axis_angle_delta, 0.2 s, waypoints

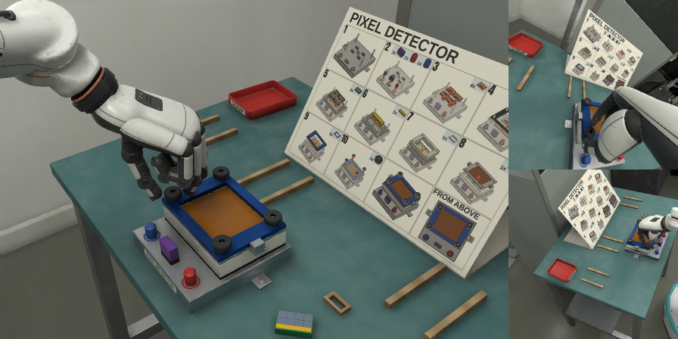R 490 13 96, 0 0 -100, 75 -66 0, 16, tips 21 40 177, 21 93 178, 9 62 105, -14 57 93, -30 55 85. Base. Camera 68 -517 611, 61 52 -59, 64 -77 -2

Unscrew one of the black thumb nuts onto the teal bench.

position: 0.0 0.0 -0.1; rotation: -0.03 0.04 -1.00 10.0; gripper: 1.6; thumb: 0.0 0.0 0.0; index: 0.0 0.0 0.0; middle: 0.0 0.0 0.0; ring: 0.0 0.0 0.0; little: 0.0 0.0 -0.1
base: 0.0 0.0 0.0
